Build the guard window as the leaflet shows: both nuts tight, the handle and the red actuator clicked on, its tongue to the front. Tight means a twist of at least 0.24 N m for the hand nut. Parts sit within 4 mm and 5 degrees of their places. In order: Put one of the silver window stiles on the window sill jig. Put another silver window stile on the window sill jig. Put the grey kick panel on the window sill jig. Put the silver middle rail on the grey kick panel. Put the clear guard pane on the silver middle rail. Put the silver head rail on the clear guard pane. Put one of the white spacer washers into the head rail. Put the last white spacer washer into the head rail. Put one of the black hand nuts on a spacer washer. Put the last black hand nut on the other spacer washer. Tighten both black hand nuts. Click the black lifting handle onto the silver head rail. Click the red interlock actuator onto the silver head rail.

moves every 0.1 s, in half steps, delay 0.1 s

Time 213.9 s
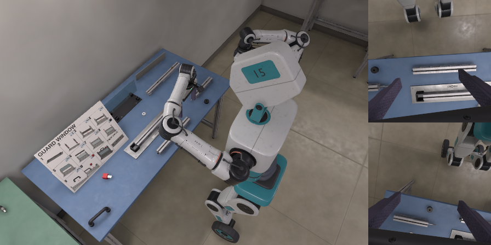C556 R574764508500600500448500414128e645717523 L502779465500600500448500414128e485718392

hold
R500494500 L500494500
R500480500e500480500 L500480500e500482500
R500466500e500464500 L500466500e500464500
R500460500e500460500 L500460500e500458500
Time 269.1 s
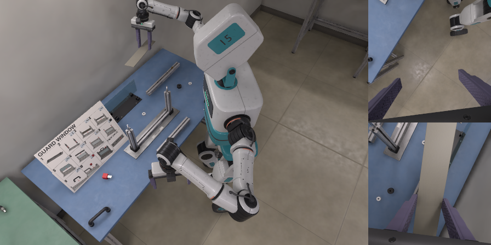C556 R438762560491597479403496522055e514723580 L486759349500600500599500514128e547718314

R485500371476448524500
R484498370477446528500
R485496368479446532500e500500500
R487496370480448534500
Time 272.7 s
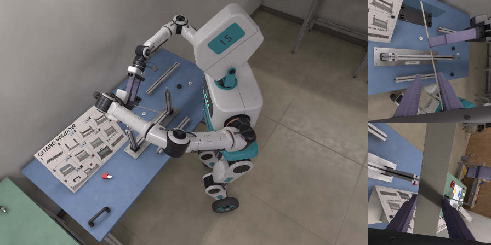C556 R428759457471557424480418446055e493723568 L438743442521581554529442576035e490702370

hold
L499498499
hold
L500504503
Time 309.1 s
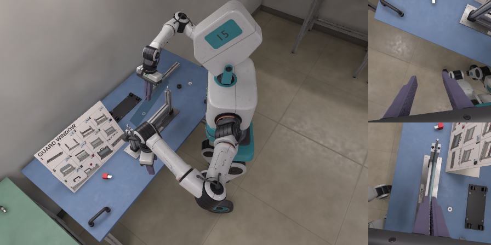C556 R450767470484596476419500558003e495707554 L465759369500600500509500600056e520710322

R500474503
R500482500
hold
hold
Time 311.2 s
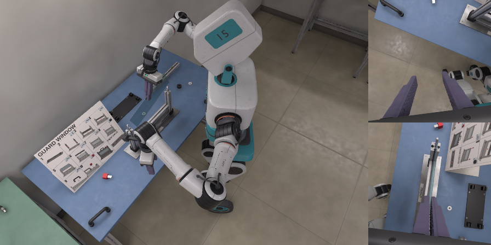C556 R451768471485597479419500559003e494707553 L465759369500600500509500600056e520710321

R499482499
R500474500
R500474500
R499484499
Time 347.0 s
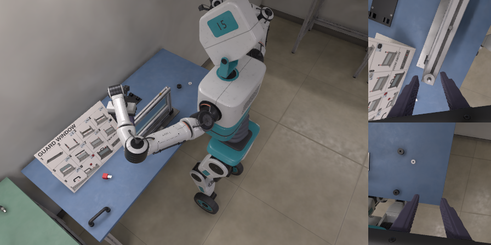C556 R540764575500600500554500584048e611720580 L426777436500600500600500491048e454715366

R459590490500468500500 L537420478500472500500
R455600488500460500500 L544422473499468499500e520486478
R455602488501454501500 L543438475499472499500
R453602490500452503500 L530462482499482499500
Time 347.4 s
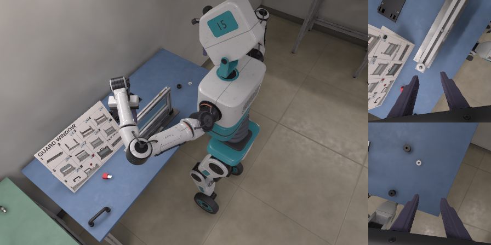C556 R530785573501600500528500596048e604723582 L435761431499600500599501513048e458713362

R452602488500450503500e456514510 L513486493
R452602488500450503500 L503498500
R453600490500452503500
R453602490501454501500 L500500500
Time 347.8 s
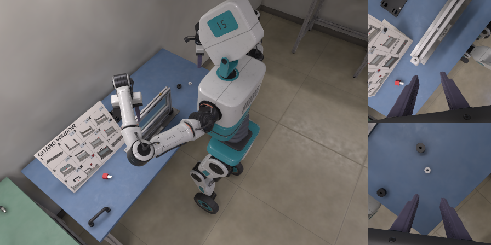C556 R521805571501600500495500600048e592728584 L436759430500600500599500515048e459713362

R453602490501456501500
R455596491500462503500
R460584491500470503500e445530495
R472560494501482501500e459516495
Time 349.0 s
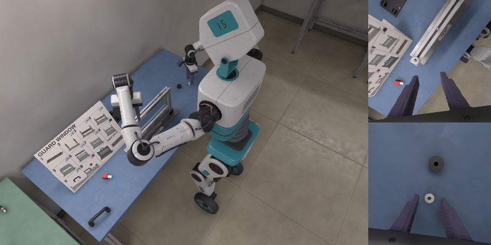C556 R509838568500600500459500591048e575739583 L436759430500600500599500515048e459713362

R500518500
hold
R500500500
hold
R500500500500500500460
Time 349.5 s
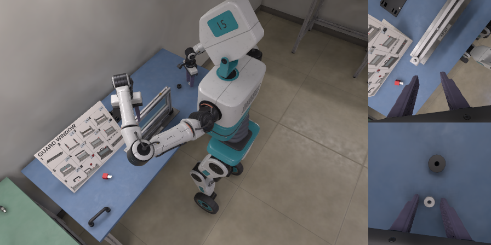C556 R509841568500600500459500591048e575741583 L436759430500600500599500515048e459713362

R500500500500500500460
R500500500500500500460
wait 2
R500500500500500500471
hold
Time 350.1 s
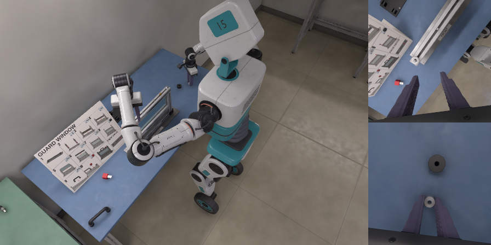C556 R509841568500600500459500591022e575741583 L436759430500600500599500515048e459713362

hold
R500494500
R500466500
R500434500500498500500
R500406500500494500500
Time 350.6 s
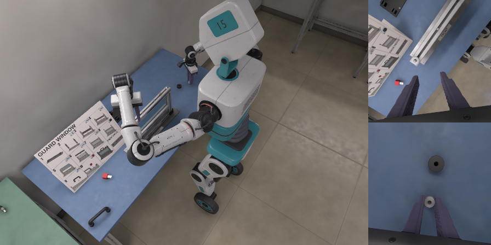C556 R509834568499600500458500591022e577737584 L436759430500600500599500515048e459713362

R500388500500490500500
R500382500500488497500e518450502
R501382499500488497500e510450499
R500382500500486497500e509454497
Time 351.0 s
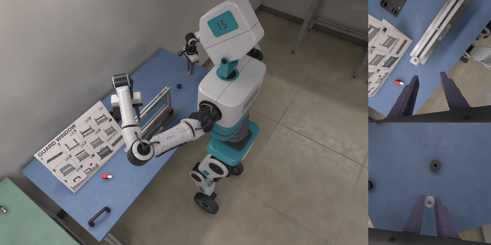C556 R509804568499600500449499586022e581727584 L436759430500600500599500515048e459713362

R499382499499486499500e507456496
R496382493499486499500e496456493
R490386482500484497500e486456491
R475404455501484499500e462456487
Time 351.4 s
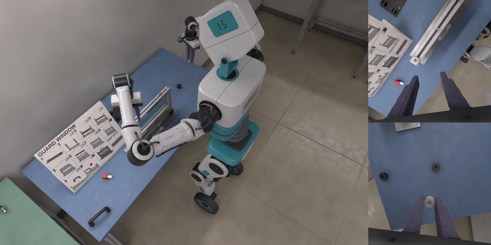C556 R508781566499600500441500581022e581717583 L436759430500600500599500515048e459713362

R461426429500484500500e439458481
R451456411499484499500
R444480401500484500500
R441496395500484500500
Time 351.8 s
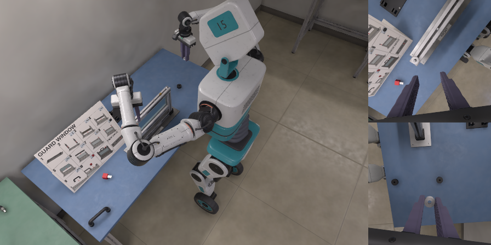C556 R497770547500600501431500572022e565710578 L436759430500600500599500515048e459713362

R441500395499484501500
R441502395499486501500e416482451
R441500395499488501500
R441500395499488501500
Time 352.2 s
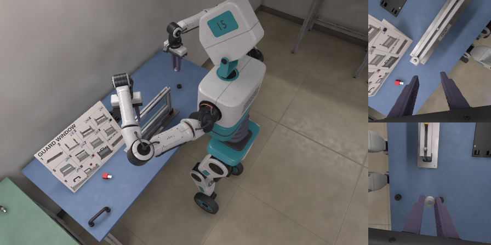C556 R484770523501600501424500564022e545706566 L436759430500600500599500515048e459713362

R446504399499488501500
R455516418500490503500
R466524440500494503500
R480518469
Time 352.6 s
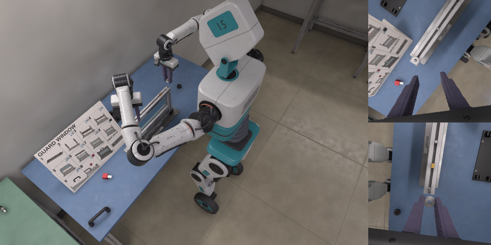C556 R474774504500600501419500559022e531707554 L436759430500600500599500515048e459713362

R494508491
hold
hold
hold
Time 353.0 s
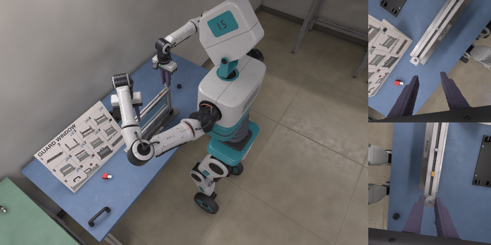C556 R474774503500600500419500559022e530708553 L436759430500600500599500515048e459713362

hold
R500508500
R500514500
R500516500
R500516500
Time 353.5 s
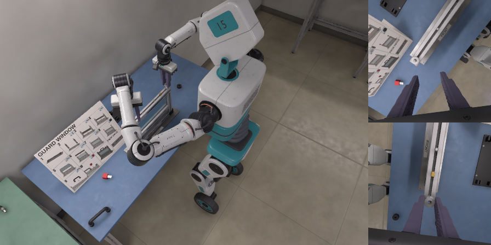C556 R474777503500600500419500559022e530709553 L436759430500600500599500515048e459713362

R500518500
R500518500
R500516500
R500514500
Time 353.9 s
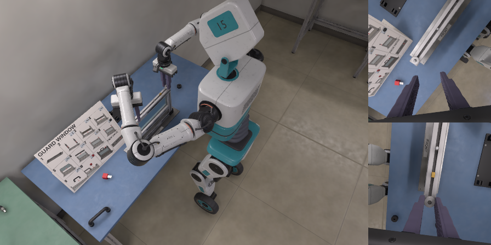C556 R474780503500600500419500559022e529711554 L436759430500600500599500515048e459713362

R500510500
hold
hold
R500500500499500499526 L500500500500498500510
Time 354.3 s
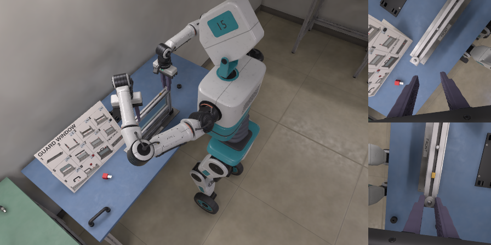C556 R474782503500600500419500559022e529711554 L436759430500600500599500515048e459713362

hold
hold
hold
hold
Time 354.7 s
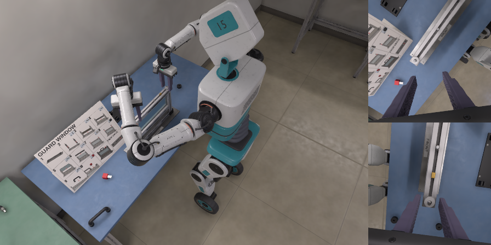C556 R474782503500600500419501559048e529711554 L436759430500600500599500516058e459713362

hold
R501496501 L503504503
R510472510500504500500 L527518516
R521448524500510500500 L554536532500498500500
R545448548500522500500 L573548546500496500500
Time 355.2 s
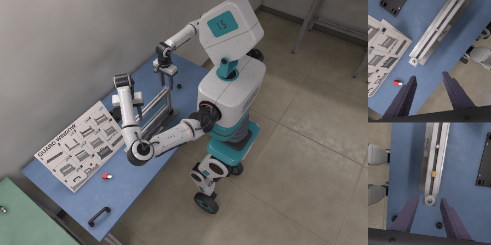C556 R475778505500600500420500561048e532708556 L440762432500600500599500516058e458713362

R566462570500536500500e575470556 L583554553500494500500e487480524
R574474581501546499500 L589558556501492499500e484474535
R579480583501550499500 L590558554501492499500e478472549
R579484583499554499500 L587560554501492499500e474468565
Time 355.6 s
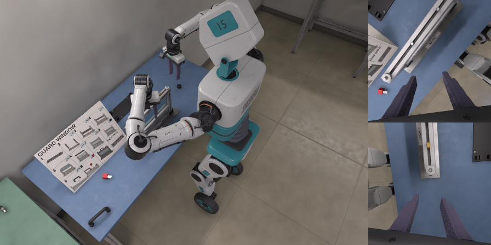C556 R489769521500600500441500581048e551703569 L459774444499600499598501521058e454708371

R579486585500558497500 L587560554501492499500
R579486585500560497500 L589560556501492499500
R579484583501560499500 L584558554501494499500
R579484583501560499500 L575550547503496497500e486480606
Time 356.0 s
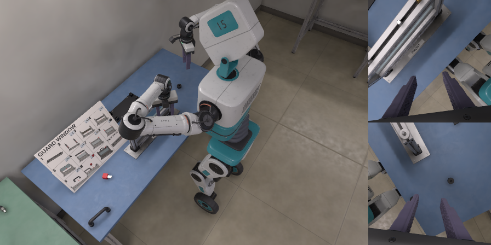C556 R509765541499600500488500599048e575705578 L481789457499600499596501527058e448701394

R579484583500560497500 L559538537503496497500
R576482583500558497500 L534520520
R577484584501556499500 L510506507
R579484583501552499500e591526495
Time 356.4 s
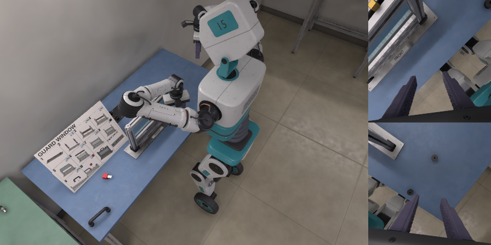C556 R526762560499600499532501595048e597711581 L489795463500600500596500529058e447699407

R576484580501546499500
R565486571501534499500
R549490556501524496500
R528494531501512496500
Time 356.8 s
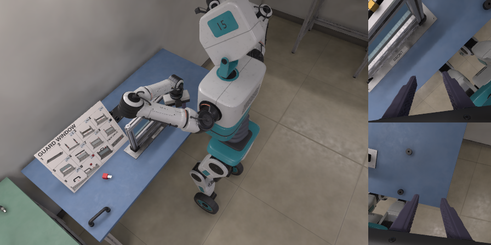C556 R539759574499600499555501583048e611717579 L489795463501600500596499529058e447699406

R508498511501504499500
hold
hold
B500500497
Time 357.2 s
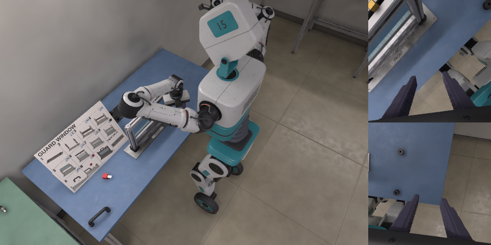C556 R542759576500600500559500581048e612717579 L489795463501600500596499529058e447699406

B500500487
B500500473
L501500501 B500500459
R503500500 B500500447
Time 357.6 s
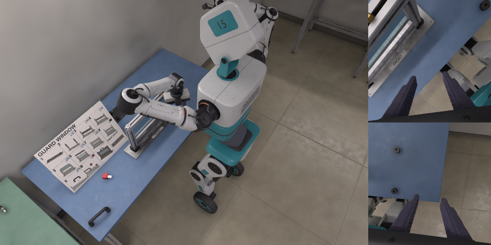C556 R554759578500600500566500575048e622717574 L490795470501600500598499519058e444699415

R503500500 B500500439
L501500501 B500500433
B500500430
B500500430
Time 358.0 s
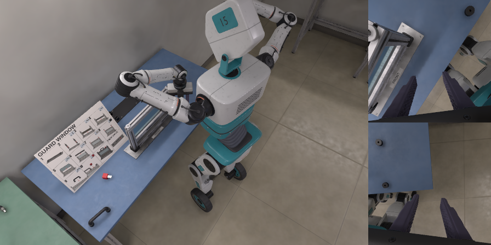C556 R578759577500600500579500562048e646717560 L495795483501600500600499501058e439699440

B500500433
B500500439
B500500447
B500500459
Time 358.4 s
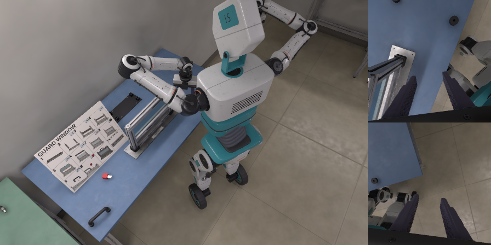C556 R602759572500600500589500545048e665717541 L503795495500600500598500482058e440699464

B500500472
L497500500 B500500486
R496500501
L499500499
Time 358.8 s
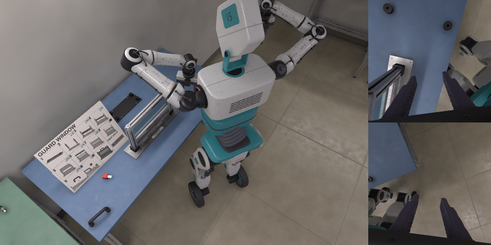C556 R608759569500600500591500540048e670717536 L505795498500600500597500476058e441699471

hold
hold
L503504503
L518522516500498500500
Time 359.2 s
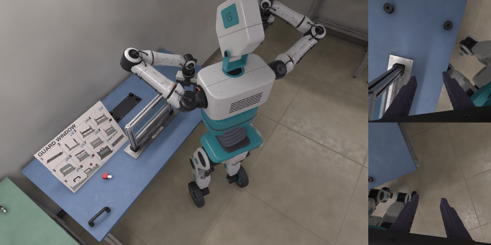C556 R608759570500600500591500541048e670717536 L506796499501600500597499477058e441699471

L535542530500496500500
L549558544500494500500
L558568553500492500500
L562570554500492500500
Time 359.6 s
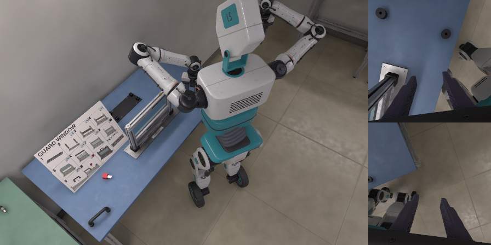C556 R608759570500600500591500541048e670717536 L515807507500600499598500481058e451705489

L562570554501492499500e570544577
L562572554503490500500
L562572554503490500500
L555564550501494499500
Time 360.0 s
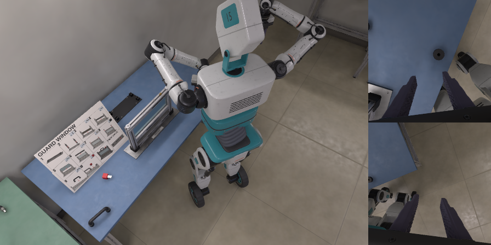C556 R608759570500600500591500541048e670717536 L531825520499600499599500488058e467716505

L544552541501496499500
L527530524
hold
hold
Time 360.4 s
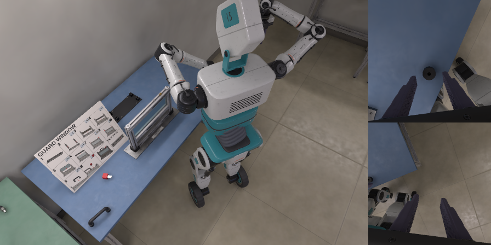C556 R608759570500600500591500541048e670717536 L536830525500600499599500490058e474723509

hold
L499500501
hold
L499512501
L499532501500498500500
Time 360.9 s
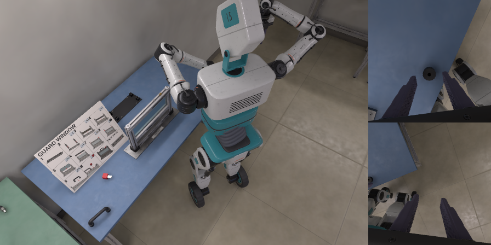C556 R608759570500600500591500541048e670717536 L535831525500600500599500489058e474723509

L500544500
L500542500
L500530500
L500514500
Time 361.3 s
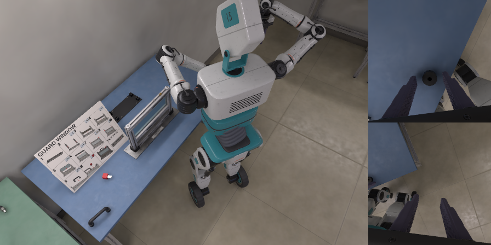C556 R608759570500600500591500541048e670717536 L535840525500600499600500490058e476729510

hold
hold
L500500500501500499460
L500500500501500499460
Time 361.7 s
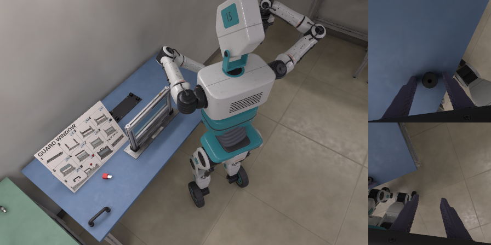C556 R608759570500600500591500541048e670717536 L535841525500600500600500490058e475730510

L500500500500500500460
hold
L500498500500500500460
L500500500500500500467
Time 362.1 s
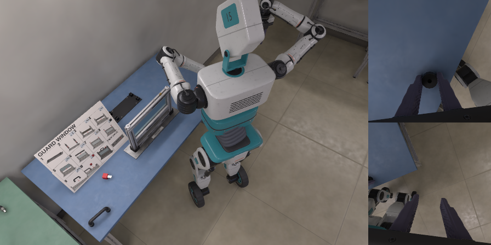C556 R608759570500600500591500541048e670717536 L535840525500600500600500490032e475729510

L500494500
L492470494500496500500
L480442489500488500500e477450486
L458428471500472500500
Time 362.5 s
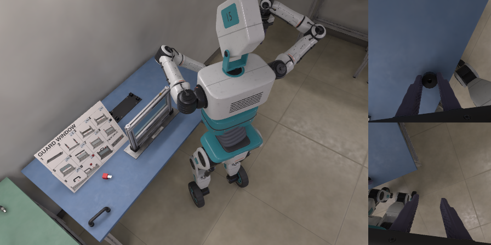C556 R608759570500600500591500541048e670717536 L532832523501600501600500498032e472724509

L435424457499458501500
L423426450499448501500
L420430447497442500500
L420432447497440500500
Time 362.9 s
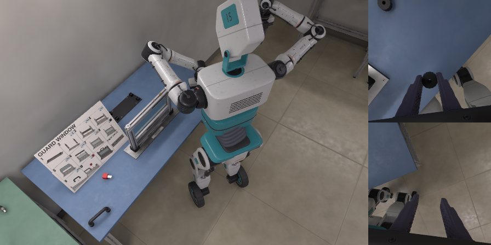C556 R608759570500600500591500541048e670717536 L517817513501600501595499532032e455710495

L421434449499444501500e430450406
L432442454499458501500e447460412
L448456464496472501500
L470476481496484501500
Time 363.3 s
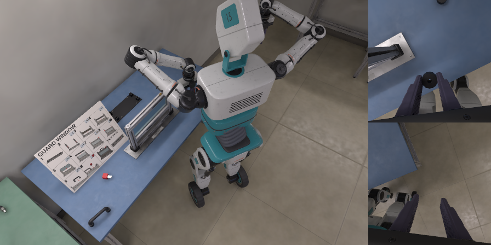C556 R608759569500600500591500541048e670717536 L502803503501600501578499563032e442702475

L489494494
hold
hold
B500500501
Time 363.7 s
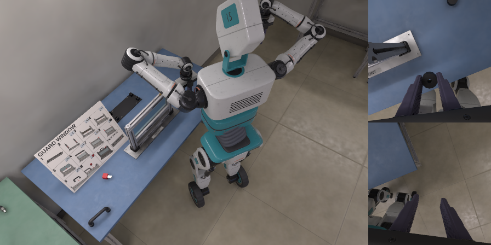C556 R608759570500600500591500541048e670717536 L501803503500600500577500563032e441701474

B500500508
B500500520
R497500500 B500500534
B500500547
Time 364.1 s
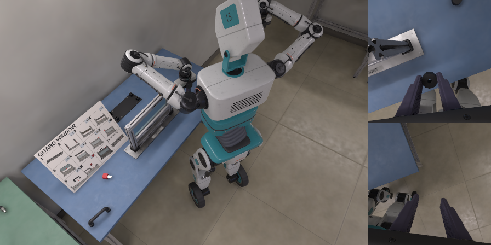C556 R601759572500600500589500546048e664717542 L498803499500600500574500568032e440702467

L499500499 B500500557
R499500501 B500500565
B500500569
B500500571
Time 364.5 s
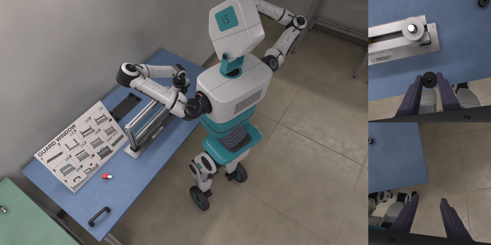C556 R576759577500600500578500562048e644717561 L490803486500600500559500581032e439702442

B500500569
B500500565
B500500558
B500500548
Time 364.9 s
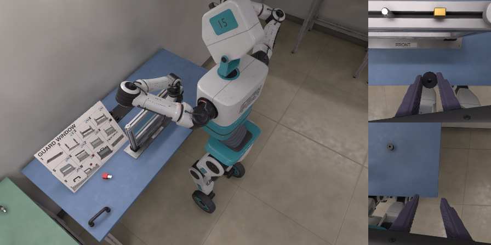C556 R550759577501600500564500577048e620717575 L484803470500600500541500591032e443702417

B500500536
R503500500 B500500522
B500500509
L500500503
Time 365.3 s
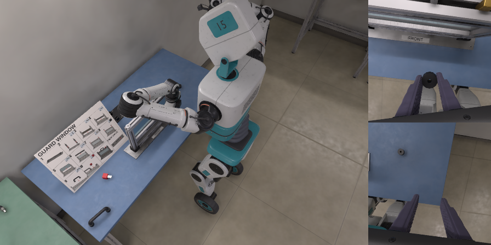C556 R540759576501600500558500582048e611717579 L483803464500600500534500594032e446702408

R501500501
hold
hold
hold
L493464496500492500500
